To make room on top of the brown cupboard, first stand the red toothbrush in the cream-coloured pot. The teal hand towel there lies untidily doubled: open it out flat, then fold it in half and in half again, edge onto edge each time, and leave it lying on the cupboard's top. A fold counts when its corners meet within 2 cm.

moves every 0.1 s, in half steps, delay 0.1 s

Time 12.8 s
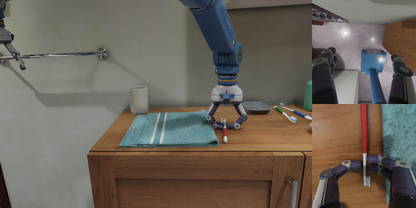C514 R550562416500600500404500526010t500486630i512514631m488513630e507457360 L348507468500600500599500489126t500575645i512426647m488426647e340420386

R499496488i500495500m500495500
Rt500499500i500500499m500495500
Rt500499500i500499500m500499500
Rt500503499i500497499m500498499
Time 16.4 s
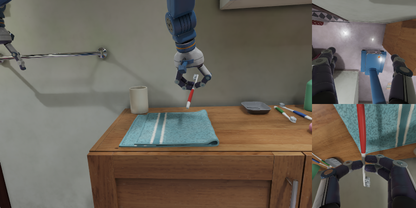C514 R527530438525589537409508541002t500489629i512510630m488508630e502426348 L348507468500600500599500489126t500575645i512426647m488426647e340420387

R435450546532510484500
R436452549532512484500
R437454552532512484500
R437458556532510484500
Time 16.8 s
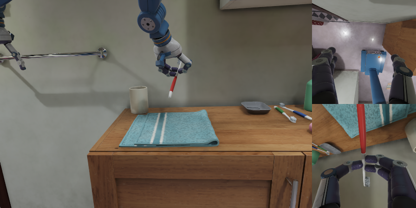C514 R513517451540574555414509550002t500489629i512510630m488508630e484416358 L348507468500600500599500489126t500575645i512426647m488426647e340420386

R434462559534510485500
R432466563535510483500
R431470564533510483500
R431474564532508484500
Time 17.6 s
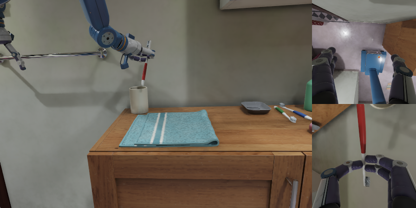C514 R488505477560536571423503564002t500489629i512510630m488508630e447422377 L348507468500600500599500489126t500575645i512426647m488426647e340420386

R472490522514502494500
R485492508
hold
R500496496
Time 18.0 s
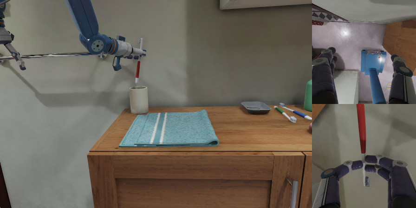C514 R482503484564526573425501566002t500489629i512510630m488508630e440428380 L348507468500600500599500489126t500575645i512426647m488426647e340420386

hold
R500502496
R500518496
R499538493
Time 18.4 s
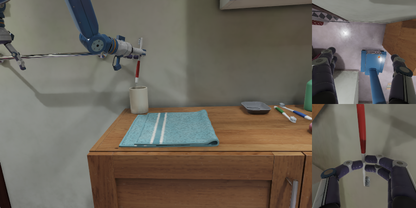C514 R481503484564526573425501566002t500489629i512510630m488508630e440428380 L348507468500600500599500489126t500575645i512426647m488426647e340420386

R498562490
R497574492
R497578492
R497572492
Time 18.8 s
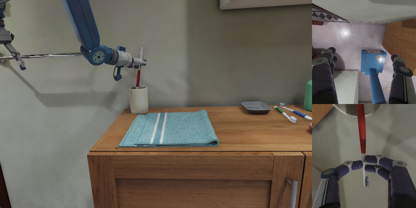C514 R481514483564526573425501566002t500489629i512510630m488508630e440436384 L348507468500600500599500489126t500575645i512426647m488426647e340420386

R498560490
R498542490
R499530493
R499524493
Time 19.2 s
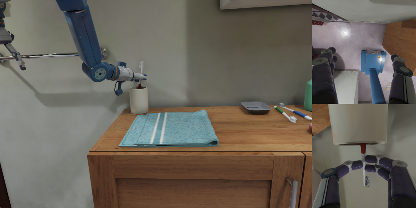C514 R481527483564525573425501566002t500489629i512510630m488508630e441446387 L348507468500600500599500489126t500575645i512426647m488426647e340420386

R500514496
hold
hold
hold
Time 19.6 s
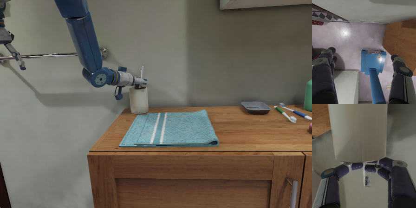C514 R481531483564525573425501566002t500489629i512510630m488508630e441449388 L348507468500600500599500489126t500575645i512426647m488426647e340420386

hold
R501498494500502500500t500504498i500496498m500496498
Rt500501499i500498499m500499499
Rt500499500i500501500m500501500
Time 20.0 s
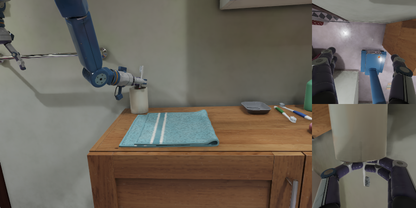C514 R481531483564526573425501566002t500489629i512510631m488508630e441449388 L348507468500600500599500489126t500575645i512426647m488426647e340420386

R498496495t500497500i500503500m500503500
Rt500495500i500505500m500505500
Rt500483501i500516499m500516499
Rt500485502i500514500m500516500
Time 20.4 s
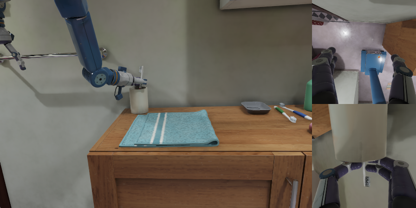C514 R481531483564526572425501566008t500486629i512512631m488511631e441449388 L348507468500600500599500489126t500575645i512426647m488426647e340420386

Rt500490501m500512500
hold
hold
hold
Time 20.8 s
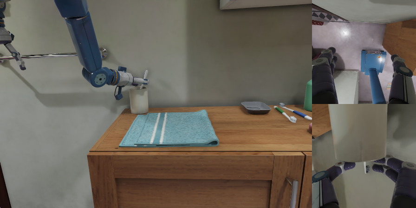C514 R481531483564526572425501566036t500473630i512526631m488526631e441449388 L348507468500600500599500489126t500575645i512426647m488426647e340420386

hold
hold
hold
hold
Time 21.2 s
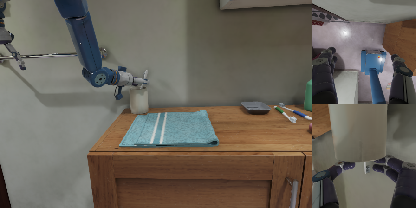C514 R481531483564526572425501566036t500472630i512526631m488526631e441449388 L348507468500600500599500489126t500575645i512426647m488426647e340420386

hold
R497496492
R487490480
R475482465
R462474455
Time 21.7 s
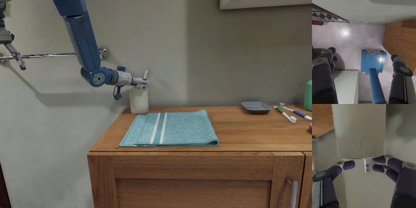C514 R479530481564526572425501566036t500472630i512526631m488526631e440448388 L348507468500600500599500489126t500575645i512426647m488426647e340420386

R461472448500498500500
R477478447489496504500
R500488449478494509500
R515496452470492512500
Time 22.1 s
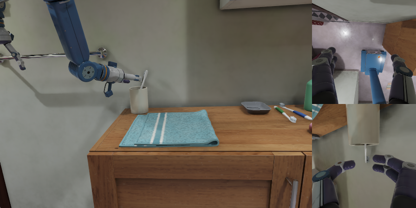C514 R473526471562530573424502564036t500472630i512526631m488526631e433439384 L348507468500600500599500489126t500575645i512426647m488426647e340420387

R524500451467490513500
R524500451466488515500
R524498451466488515500
R524500450464488514500
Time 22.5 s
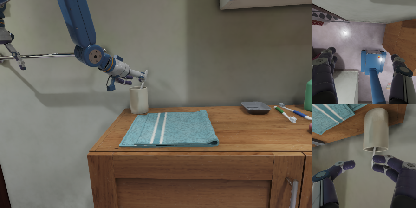C514 R477526462552552568418509557036t500472630i512526631m488526631e439426379 L348507468500600500599500489126t500575645i512426647m488426647e340420387

R526504450465490512500
R524508450465490512500
R524510450464490514500
R523514449466490515500
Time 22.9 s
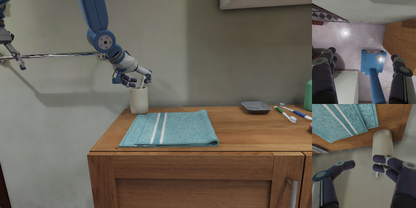C514 R482528453542571556413514547036t500472630i512526631m488526631e451417373 L348507468500600500599500489126t500575645i512426647m488426647e340420387

R523516449466490515500
R523522449465488512500
R521522452465488512500
R520526454465488512500
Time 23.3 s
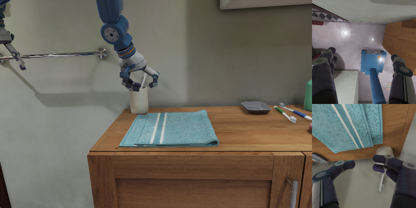C514 R486531444530587540408515536036t500472630i512526631m488526631e464415368 L348507467500600500599500489126t500575645i512426647m488426647e340420387

R520528454467488513500
R519528456465488512500
R516528457465488512500
R515530460465488512500
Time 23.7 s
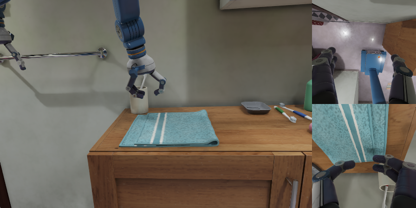C514 R490537437519596521404513525036t500472630i512526631m488526631e473418367 L348507468500600500599500489126t500575645i512426647m488426647e340420386

R517530461467488513500
R516528463467490513500
R515524465470490512500
R511516472479492507500
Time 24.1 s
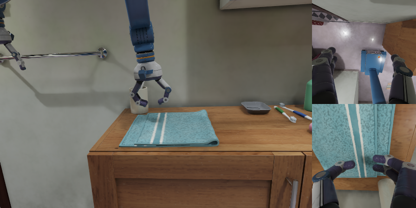C514 R492544430508600499401508515036t500472630i512526631m488526631e478425369 L348507468500600500599500489126t500575645i512426647m488426647e340420386

R508510479487494505500
R504502487493498501500
hold
hold
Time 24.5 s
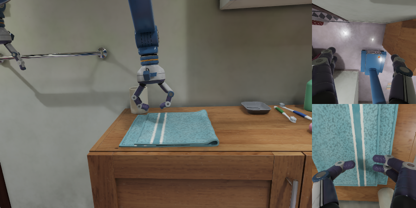C514 R493546427505599491401506510036t500472630i512526631m488526631e479429371 L348507468500600500599500489126t500575645i512426647m488426647e340420386

hold
hold
hold
R505498494
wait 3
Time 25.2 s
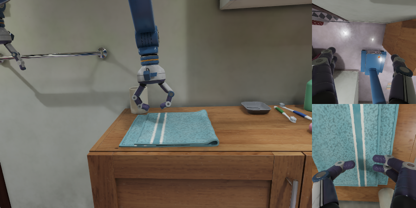C514 R493546427505599490401506511036t500472630i512526631m488526631e479429371 L348507468500600500599500489126t500575645i512426647m488426647e340420386

hold
Rt500495506i500506506m500505506
Rt500483513i500520514m500520514
Rt500463516i500537516m500537516
Rt500464511i500540510m500541510
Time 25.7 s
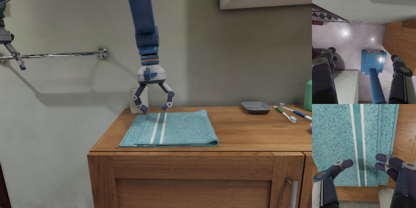C514 R493546427505599490401506511059t500462639i512538641m488538641e479429371 L348507468500600500599500489126t500575645i512426647m488426647e340420386

Rt500470503m500528503
Rt500484498i500513499m500513499
Ri500504499
hold
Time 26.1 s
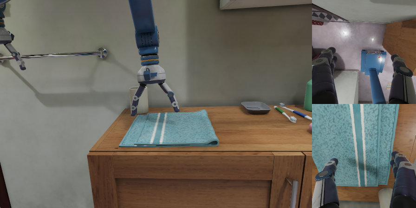C514 R493546427505599490401506511126t500426646i512573647m488573647e479429371 L348507468500600500599500489126t500575645i512426647m488426647e340420386

Rt500504500i500498499m500498499
Rt500507501i500490502
Rt500525507i500486504m500497500
Rt500530507i500484503m500494500
Rt500530505i500487501m500493500
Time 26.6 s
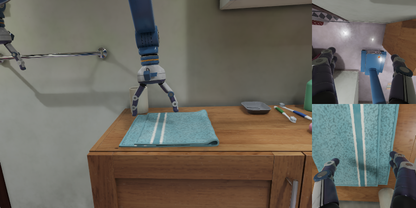C514 R493546427505599490401506511110t500439649i512563649m488570646e479429371 L348507468500600500599500489126t500575645i512426647m488426647e340420386

Rt500530501i500491500
Rt500526499i500492499m500498500
Rt500521497i500492499
Rt500514496i500492498
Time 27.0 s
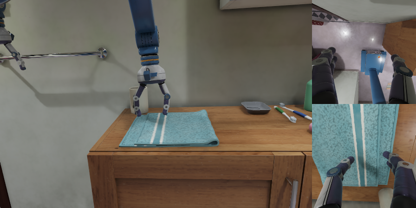C514 R493546427505599490401506511069t500471652i512552649m488564646e479429371 L348507468500600500599500489126t500575645i512426647m488426647e340420386

Rt500511495i500492498
Rt500509495i500493498
hold
hold
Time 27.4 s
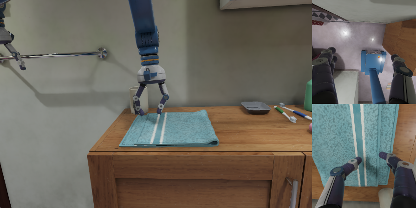C514 R493546427505599490401506511046t500489647i512541647m488564647e479429371 L348507468500600500599500489126t500575645i512426647m488426647e340420386

R503518495
R503536495
R504542495
R505536494
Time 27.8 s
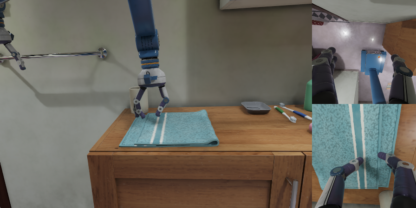C514 R493550427505599490401506511044t500491645i512540647m488564647e479431373 L348507467500600500599500489126t500575645i512426647m488426647e340420386

R503528493
R501520494
R501510494
hold
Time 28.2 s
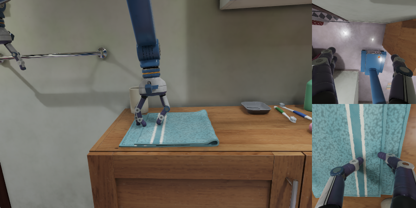C514 R494556427505599490401506511044t500491645i512539646m488564647e479436375 L348507468500600500599500489126t500575645i512426647m488426647e340420386

hold
hold
R486502491
R472502489
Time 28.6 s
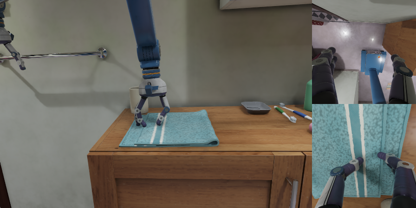C514 R494557427504599491401505511043t500491645i512539646m488564647e479436376 L348507467500600500599500489126t500575645i512426647m488426647e340420387

R462502486
R459502484
R459504484
R460504485
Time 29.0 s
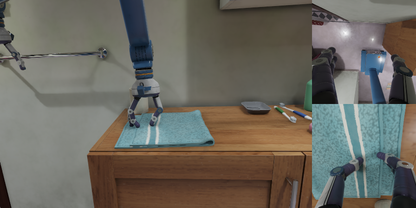C514 R486557425505599491401506511042t500491645i512537646m488563647e474433377 L348507467500600500599500489126t500575645i512426647m488426647e340420387

R460504485
R460504485
R462504486
R467504486
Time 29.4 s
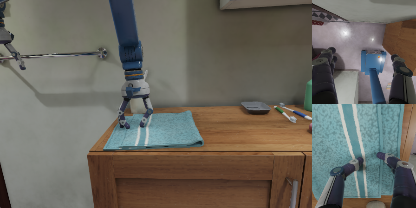C514 R479557424505599491401505511042t500491645i512537646m488563647e469431378 L348507467500600500599500489126t500575645i512426647m488426647e340420387

R479504488
hold
hold
R501504494
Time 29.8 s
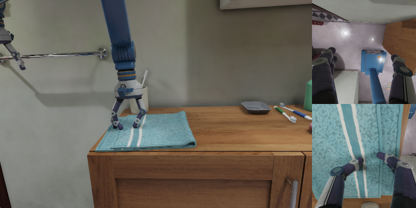C514 R474557423505599491401505511042t500491645i512537646m488563647e466430378 L348507467500600500599500489126t500575645i512426647m488426647e340420387

hold
R499504493499502497500
R500504491499506497500
R499504488499510497500
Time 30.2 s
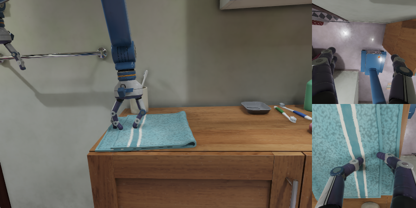C514 R474557423504600491401505512042t500491645i512537646m488563647e466430378 L348507467500600500599500489126t500575645i512426647m488426647e340420386

R499504488498514499500
R499504488498516499500
R501504489499514497500
R501502489499510497500
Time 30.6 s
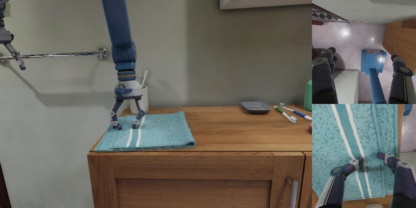C514 R473557421503600490402505521042t500491645i512537646m488563647e466430378 L348507467500600500599500489126t500575645i512426647m488426647e340420386

R502504492499506497500
hold
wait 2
Ri500491500
Ri500490503
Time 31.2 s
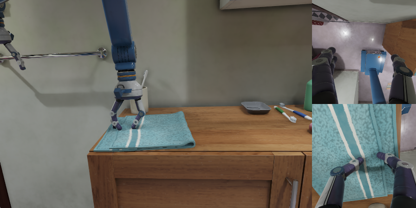C514 R473557421502600490403505524042t500491645i512537646m488564646e467430377 L348507467500600500599500489126t500575645i512426647m488426647e340420387

Ri500484500
Ri500484499
R503504495i500482497
Ri500483497
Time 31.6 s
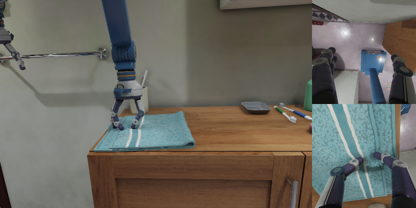C514 R473557421502600490403505524037t500491645i512527647m488563647e466430378 L348507467500600500599500489126t500575645i512426647m488426647e340420387

Ri500484497
Ri500485496
Ri500487497
hold
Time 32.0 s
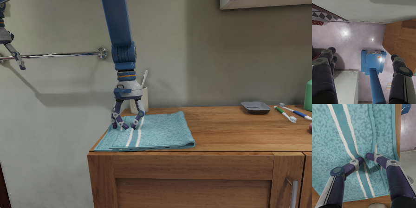C514 R473557421502600490403505524029t500491645i512510644m488563647e466430378 L348507467500600500599500489126t500575645i512426647m488426647e340420386

hold
hold
R505500494503502512500
R507500495507502526500
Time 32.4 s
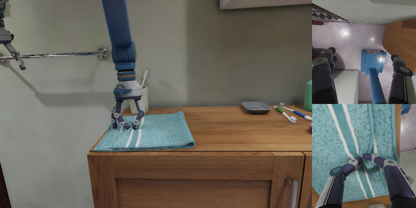C514 R473557421502600491403504524029t500489646i512506644m488563647e468430377 L348507467500600500599500489126t500575645i512426647m488426647e340420386

R507500495506502521500
R505498494502502510500
hold
hold
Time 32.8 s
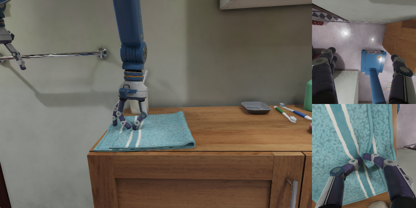C514 R474557421489599494404491526028t500489646i512505644m488564647e474430375 L349507467500600500599500489126t500575645i512426647m488426647e340420386

Rt500511495i500491494m500491500
Rt500525483i500486491m500477502
Rt500525484m500477502
Ri500484490m500477500
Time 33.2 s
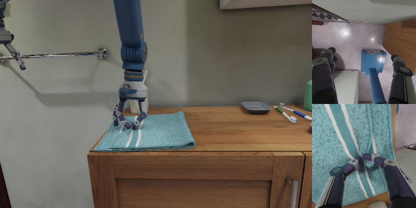C514 R473557421489599494404491526022t500491645i512506643m488555647e474430375 L348507468500600500599500489126t500575645i512426647m488426647e340420386

Ri500483490m500478498
Ri500482490m500478497
Ri500482489m500479495
Rm500479494
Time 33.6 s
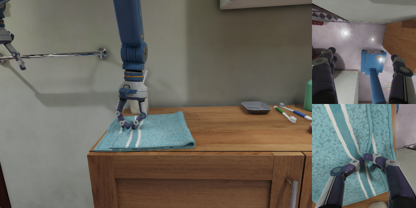C514 R473557421489599494404491526006t500494643i512507642m488528647e474430375 L348507468500600500599500489126t500575645i512426647m488426647e340420386

Rm500480492
Rm500481491
Rm500481491
Rm500481490
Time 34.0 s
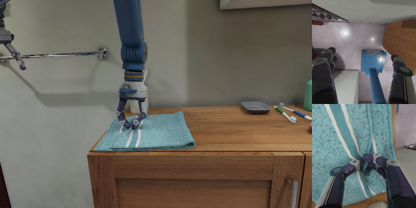C514 R473557421489599494404491526000t500494642i512508641m488513643e474430375 L348507468500600500599500489126t500575645i512426647m488426647e340420386

Rm500481490
hold
Rm500481490
R503484495
R503466495501498498500
R508450493503492495500
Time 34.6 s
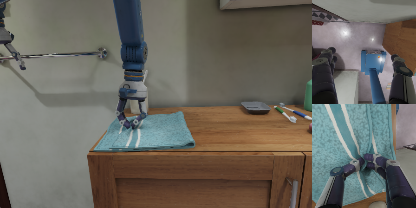C514 R473555421489599494404491526000t500494643i512508641m488512642e475428373 L348507468500600500599500489126t500575645i512426647m488426647e340420386

R512444493504486491500
R520442492508480488500
R522446491509478486500
R520454492508480488500m500481490
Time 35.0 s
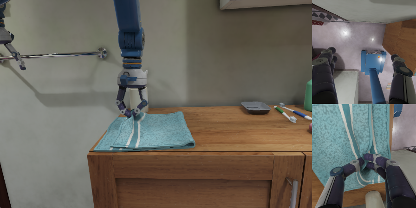C514 R476544420496600498401496514000t500494643i512508641m488511642e475419367 L348507468500600500599500489126t500575645i512426647m488426647e340420387

R515468492504486491500
R510482494503492495500i500482489
hold
hold
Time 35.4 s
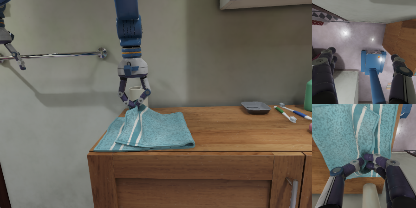C514 R478539420501600501400501505000t500494643i512508641m488511642e476416364 L348507468500600500599500489126t500575645i512426647m488426647e340420387

R503498495498500499500
hold
hold
hold
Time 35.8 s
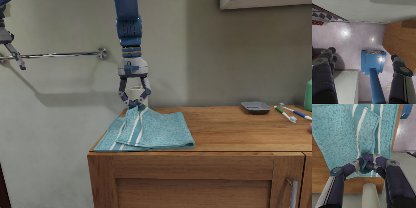C514 R478539420501600500400501505000t500494643i512508641m488511642e475416364 L348507468500600500599500489126t500575645i512426647m488426647e340420386

hold
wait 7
R521488497500500504500
R543476503500500509500
R566464510501502516500
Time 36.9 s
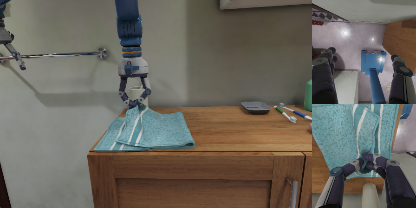C514 R480537421499600500400499504000t500494643i512508641m488511642e480417362 L348507468500600500599500489126t500575645i512426647m488426647e340420386

R580454514502502519500
R586450515501500521500
R589450514499500520500
R590456512499500515500
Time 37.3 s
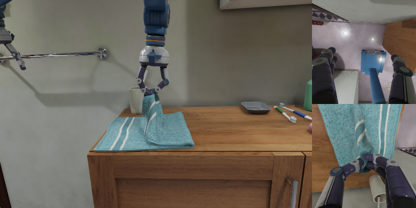C514 R494530424486599501401486505000t500494643i512508641m488511642e492421356 L349507467500600500599500489126t500575645i512426647m488426647e340420386

R593466510501502512500
R598484503
R596504495500502496500
R595518493502500487500
